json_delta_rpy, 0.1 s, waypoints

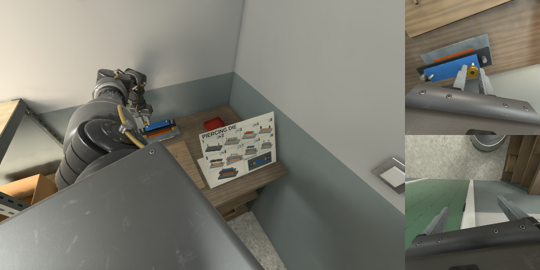R 512 -341 439, 0 0 -100, 0 100 0, 110. L 270 821 141, 0 1 -100, -71 71 0, 25. Base. Head 52 48. Camera 99 62 802, 42 53 -74, 78 -62 0

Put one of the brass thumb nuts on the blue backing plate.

{"right": {"position": {"x": 0.0, "y": -0.2, "z": 0.6}}, "left": {"position": {"x": -1.2, "y": -1.6, "z": -4.0}, "rotation": {"roll": 0.2, "pitch": 0.3, "yaw": -0.5}, "grip": 0.14}, "base": {"forward": -0.2, "left": 0.0, "turn_left": 0.0}, "head": {"pan": -0.2, "tilt": 0.0}}
